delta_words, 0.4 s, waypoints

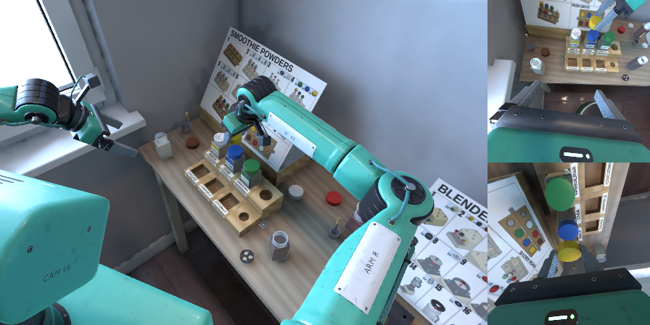R -13 627 657, -25 92 31, -77 0 -64, 47. L -294 559 571, 52 79 33, 53 0 -85, 110. Base. Camera 1624, 2 75 66, 100 -2 0

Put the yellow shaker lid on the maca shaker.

R left 37 down 5 away 39 tipaway 0 close 3 L up 2
